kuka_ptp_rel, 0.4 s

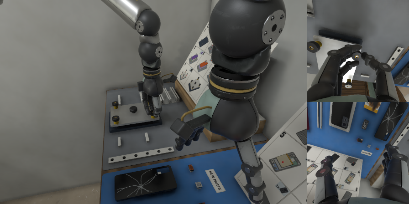R joints 119 47 -123 133 -69 7 82, 398 -222 193, 0 0 -100, 0 100 0, 126, tips 0 -75 145, 23 74 147, 0 74 147, -23 74 147. L joints 101 24 -127 102 -56 3 -119, 502 135 67, 0 -1 -100, -25 -97 1, 19, tips 0 17 145, 23 -3 142, 0 -20 147, -23 -2 142. Torso joints 757. Base. Camera 188 -349 464, 46 71 -53, 82 -57 -5

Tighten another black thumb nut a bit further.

R: PTP_REL {A1 -0.04, A2 0.11, A3 -0.08, A4 -0.16, A5 0.03, A6 0.00, A7 -0.27}
L: PTP_REL {A1 -0.18, A2 -0.49, A3 0.43, A4 -0.63, A5 0.10, A6 0.06, A7 0.48}
L: GRIP(3.8)
SET_base({forward -0.1, left 0.1, turn_left 0.05})
